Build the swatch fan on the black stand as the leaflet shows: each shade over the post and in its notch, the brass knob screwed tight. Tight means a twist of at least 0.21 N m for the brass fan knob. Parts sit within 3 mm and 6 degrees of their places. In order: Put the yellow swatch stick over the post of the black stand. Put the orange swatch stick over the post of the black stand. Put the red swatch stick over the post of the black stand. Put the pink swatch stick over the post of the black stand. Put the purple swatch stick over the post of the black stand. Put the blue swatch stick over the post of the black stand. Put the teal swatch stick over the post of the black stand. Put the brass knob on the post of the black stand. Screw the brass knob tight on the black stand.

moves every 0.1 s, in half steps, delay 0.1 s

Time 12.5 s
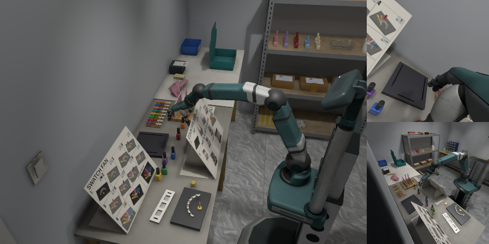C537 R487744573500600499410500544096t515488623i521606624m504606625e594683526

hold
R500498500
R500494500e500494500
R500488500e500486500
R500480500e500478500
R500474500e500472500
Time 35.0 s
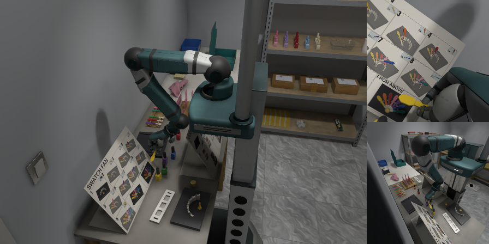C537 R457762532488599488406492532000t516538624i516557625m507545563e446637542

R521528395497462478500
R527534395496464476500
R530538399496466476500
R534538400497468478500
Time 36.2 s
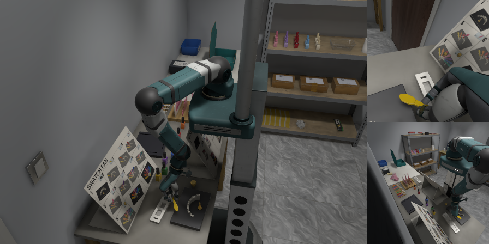C537 R482780471528594480406522473000t517538624i516557625m507545563e465644470

R583496423469488501500
R596484445466486502500
R606476469463482500500
R606474496463480500500
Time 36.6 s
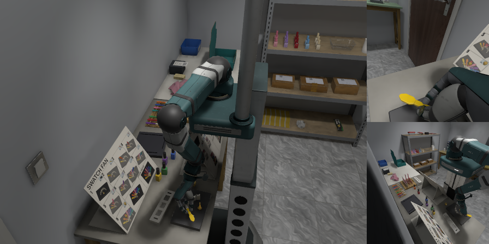C537 R500778456530588463410514459000t517538624i516557625m507545563e485651454

R594480515467482499500t500513496i502486495
R571498521475484500500
R545514518484490500500
R523512511
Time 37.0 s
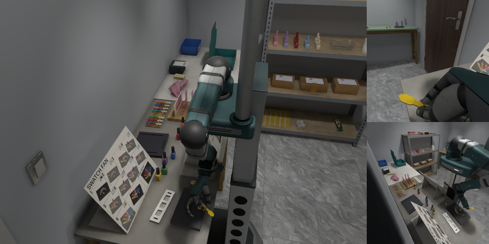C537 R517776458535579450416504446000t516537624i516557625m507545563e503665448

R507504504498498499500t501512496i502487495
Rt501511496i502489496
R500500500t501510496
R500502502t501509497i502490497
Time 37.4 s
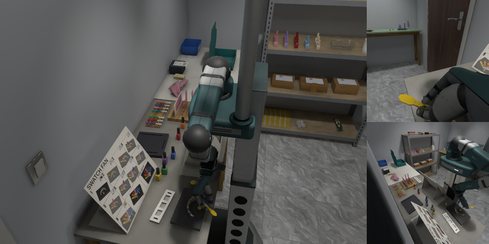C537 R519777459536578449416503445000t516537624i516557625m507545563e506669448

R496506509503500503500i502490496
R491512516503500505500t501511496i502488495
R493516516503500503500
R496516509502500501500t501513495i502487495
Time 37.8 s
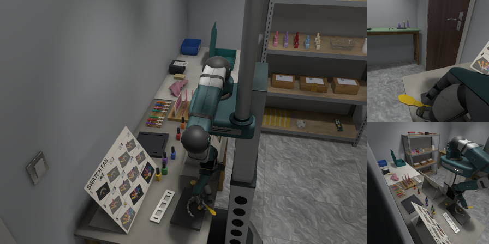C537 R518779461534580450416502445000t516537624i517557625m507545563e505671449

R495510505503500503500t501514495
R493504506i502487495
R496500501
R503500493500500498500
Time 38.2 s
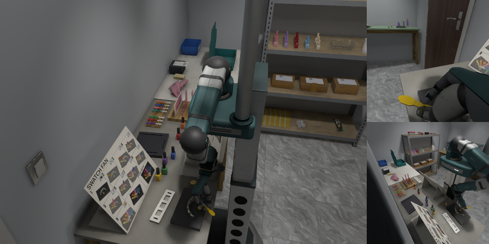C537 R517780462533581452416501446000t516537624i517557625m507545563e504673450

R499500496500500500500
R495500503500502502500
R496500501
R501500494500500498500
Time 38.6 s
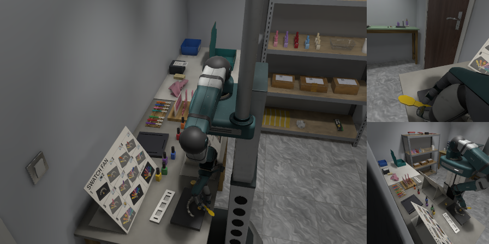C537 R516781462532581451416501446000t516537624i517557625m507545563e503673450

R499500496500500500500
R495500503500500502500
R498500500
R503500495
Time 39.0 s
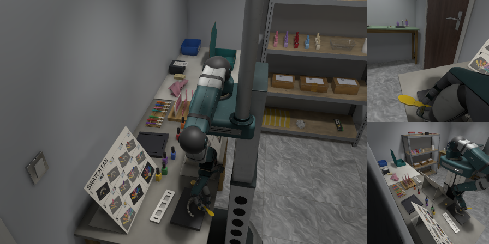C537 R516781462532581452416501446000t516537624i517557625m507545563e503672450

R500500498
R495500503500502502500
R496500499
R503500493500500498500
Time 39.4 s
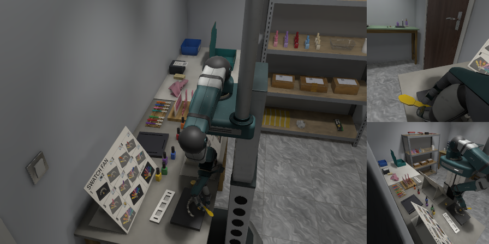C537 R516781461532581452416501446000t516537624i516557625m507545563e502672450

R503502497
R501504506499500502500
R501504504
R504506501500498498500
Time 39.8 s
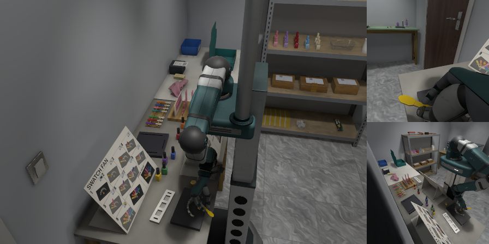C537 R516781461532581451416500446000t516537624i516557625m507545563e503673450

R504506501
R502504501502498501500
R502504501506492507500
R504504501511484512500
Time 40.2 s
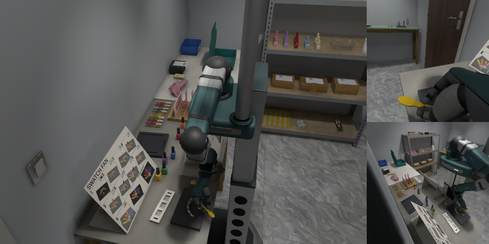C537 R517782461532582453417501445000t515537624i516557625m507545563e503673450

R507504503513480513500
R507504503513482513500
R504504501510488508500
Rt503514496
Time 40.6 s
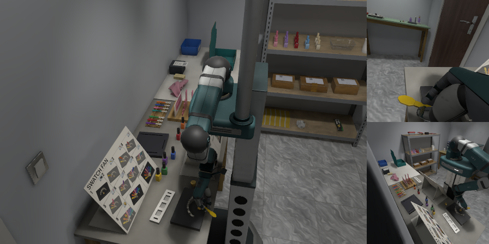C537 R518784462530589464425499434000t515537624i516557625m507545563e505671449

hold
hold
Rt503514495i502488496
Rt502508498i501495499m500499503
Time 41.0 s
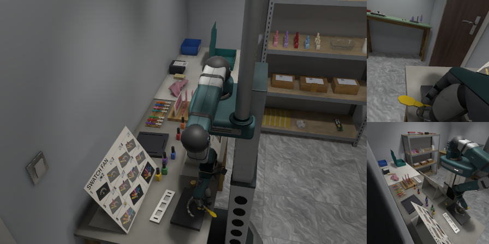C537 R518784462530589466425499434000t516537624i516557625m507545563e505670449

R500500500t501489503i500513503m499498524
Rt500473503i501532502m497521552
Rt498458500i502537501m496548556
Rt500466498i504532497m499556535
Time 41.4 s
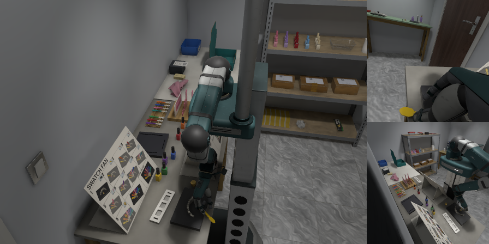C537 R518784462530589466425499434028t516521627i517579628m505550604e505670449

Rt500477497i504518497
Rt500487497i503510497m501517500
Rm500511500
Rm500508500
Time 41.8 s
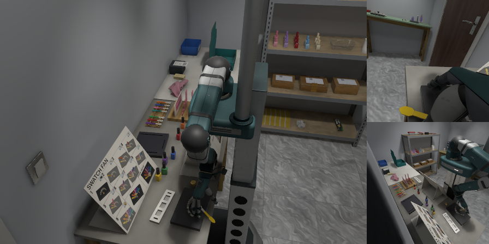C537 R518784462530589466425499434096t515490624i521603625m504600625e505670449

Ri500504499
hold
R501494498505492505500
R504488493515480513500
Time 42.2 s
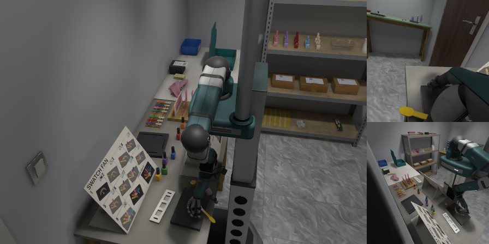C537 R518784462530589466426499433096t515488623i521604625m504606625e505670449

R507486488527464518500
R509490486535452525500
R511492485539444526500
R511494485538440524500
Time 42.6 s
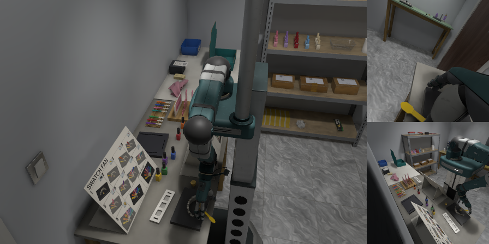C537 R519782461521598493448505415096t515488623i521605625m504606625e507657445

R513496485538438522500
R513496487538436520500
R513496487535436517500
R512498489534436515500
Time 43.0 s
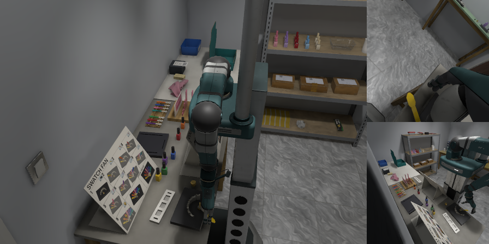C537 R520781459500597526489525404096t515488623i521605625m504606625e513642443

R512500489534434513500
R512502491533432509500
R511506495530436507500
R510508498528440504500
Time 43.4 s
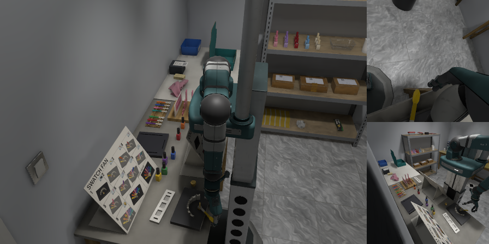C537 R522781458475587542531548418096t515488623i521605625m504606625e520635442

R506518499523450503500
R504528501516464500500
R497526507510480500500
R487514515504492499500
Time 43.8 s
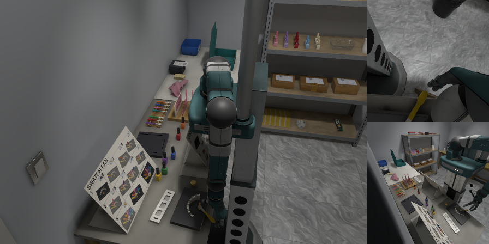C537 R522785458459580544554560441096t515488623i521605625m504606625e524637442

R482504519500498500500
R480500521
R487498515
R494496510
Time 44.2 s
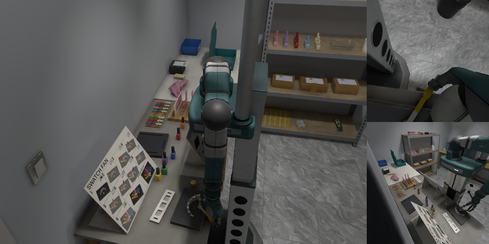C537 R519786461458580543555560442096t515488623i522608623m504609625e521639442

R497492505i499497501m501496501
R499484504m501495501
R498474500502504500500i498497501m501494501
R501466494500508500500i500501500m500498500
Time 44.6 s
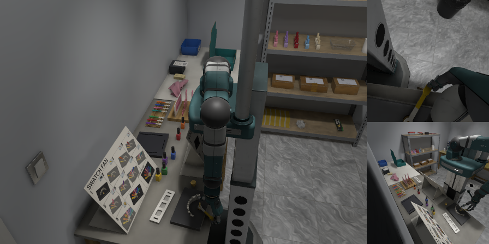C537 R518784462459580544555560442096t515488623i521604625m504606625e520638442

R498474490500518500500i500502499m500501500
R491488486500532500500
R479498482500552500500
R471500482500570500500i500501500
